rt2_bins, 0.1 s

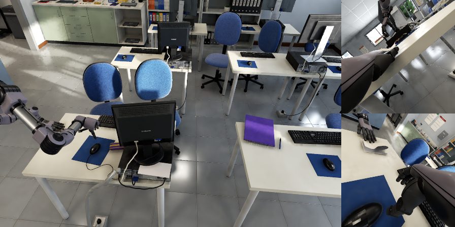R 344 -410 854, 7 -2 -100, 74 67 4, 74, tips 15 2 125, 24 91 125, 5 92 125, -15 92 121, -37 92 108. L 355 23 689, 6 -45 -89, -9 89 -46, 27, tips 56 -104 74, 30 -141 100, 5 -151 104, -20 -143 100, -44 -121 87. Base. Camera -517 -1301 1979, 73 25 -64, 34 -94 2

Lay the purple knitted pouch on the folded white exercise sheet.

0 128 109 127 124 128 117 56 128 128 128 128 128 128 128 128 128 128 128 128 128 128 128 128 128 128 128 128 128 190 128 128 128 128 128 128 128 128 128 128 128 128 128 128 128 128 128 128
